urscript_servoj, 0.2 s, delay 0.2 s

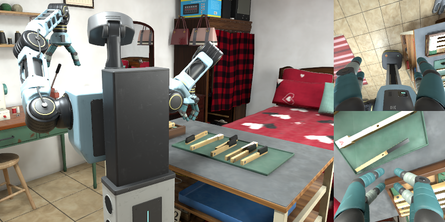R joints 4 131 -35 99 -48 62 82, 342 -556 122, 0 0 -100, 15 99 0, 19, tips 19 -18 131, 19 18 131, -19 17 131, -19 -17 131. L joints 139 2 -111 42 -44 115 -49, 475 60 429, 0 0 -100, 0 -100 0, 112, tips 19 66 131, 19 -66 131, -19 -66 131, -19 66 131. Torso joints 613. Base. Camera -874 406 520, 81 -54 -23, -56 -83 0
servoj([0.0701, 2.2896, -0.6128, 1.7276, -0.8420, 1.0759, 1.4325]) # right
rq_move(212) # right
set_thumb([0.019, -0.018, 0.131]) # right
set_index([0.019, 0.018, 0.131]) # right
set_middle([-0.019, 0.017, 0.131]) # right
set_ring([-0.019, -0.017, 0.131]) # right
servoj([2.4242, 0.0396, -1.9329, 0.7248, -0.7638, 2.0124, -0.8594]) # left
rq_move(0) # left
set_thumb([0.019, 0.066, 0.131]) # left
set_index([0.019, -0.066, 0.131]) # left
set_middle([-0.019, -0.066, 0.131]) # left
set_ring([-0.019, 0.066, 0.131]) # left
set_torso([0.613])
set_base([0.000, 0.000, 0.0000])

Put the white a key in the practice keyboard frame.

servoj([0.1078, 2.3558, -0.7511, 1.7549, -0.7614, 1.0200, 1.6556]) # right
rq_move(213) # right
set_index([0.019, 0.017, 0.131]) # right
servoj([2.4240, 0.0390, -1.9331, 0.7240, -0.7643, 2.0123, -0.8598]) # left
set_base([0.000, 0.000, 0.0003])
